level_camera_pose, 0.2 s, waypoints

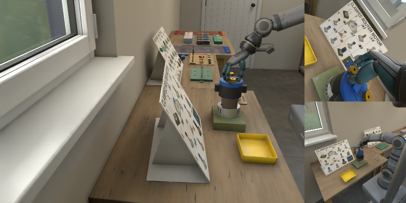R 311 371 1043, 1 100 0, -98 1 -22, 29, tips 13 18 104, 18 60 105, 3 60 105. Base. Camera 575, 0 40 91, 100 1 0
R578593511501600500402501478029t500500500i500500500m500500500 B500500500

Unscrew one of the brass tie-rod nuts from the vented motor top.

R577593510500600500416501555029
